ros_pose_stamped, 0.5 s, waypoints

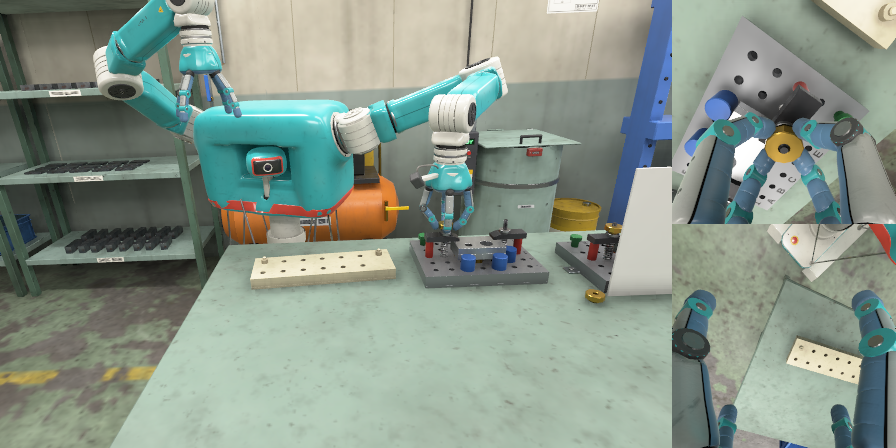R 352 40 320, 0 0 -100, 0 100 0, 126, tips 0 -73 123, 72 0 123, 0 72 123, -72 0 123. L 291 530 96, 0 0 -100, 19 -98 0, 23, tips 0 19 123, 19 0 123, 0 -18 123, -18 0 123. Base. Camera 1062 601 395, -87 -35 -36, -36 93 -4
right_pose: {position: {x: 0.3521, y: 0.0400, z: 0.3201}, orientation: {x: 0.000, y: -1.000, z: 0.000, w: 0.001}}
right_gripper: {position: 0.1261}
right_thumb: {thumb_x: 0.0000, thumb_y: -0.0726, thumb_z: 0.1232}
right_index: {index_x: 0.0724, index_y: 0.0000, index_z: 0.1233}
right_middle: {middle_x: 0.0000, middle_y: 0.0724, middle_z: 0.1233}
right_ring: {ring_x: -0.0724, ring_y: 0.0000, ring_z: 0.1233}
left_pose: {position: {x: 0.2913, y: 0.5299, z: 0.0956}, orientation: {x: -0.995, y: -0.095, z: -0.001, w: 0.002}}
left_gripper: {position: 0.0233}
left_thumb: {thumb_x: 0.0000, thumb_y: 0.0189, thumb_z: 0.1228}
left_index: {index_x: 0.0187, index_y: 0.0000, index_z: 0.1229}
left_middle: {middle_x: 0.0000, middle_y: -0.0178, middle_z: 0.1231}
left_ring: {ring_x: -0.0180, ring_y: 0.0000, ring_z: 0.1230}
base: {forward: 0.0000, left: 0.0000, turn_left: 0.000}

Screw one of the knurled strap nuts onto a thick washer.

right_pose: {position: {x: 0.3522, y: 0.0404, z: 0.3200}, orientation: {x: 0.000, y: -1.000, z: 0.000, w: 0.000}}
left_pose: {position: {x: 0.2916, y: 0.5287, z: 0.0939}, orientation: {x: -0.904, y: 0.427, z: 0.002, w: 0.000}}
left_gripper: {position: 0.0084}
left_thumb: {thumb_x: 0.0000, thumb_y: 0.0057, thumb_z: 0.1164}
left_index: {index_x: -0.0012, index_y: -0.0020, index_z: 0.1129}
left_middle: {middle_x: 0.0005, middle_y: 0.0019, middle_z: 0.1125}
left_ring: {ring_x: 0.0020, ring_y: -0.0020, ring_z: 0.1120}
base: {forward: 0.0001, left: 0.0000, turn_left: 0.000}
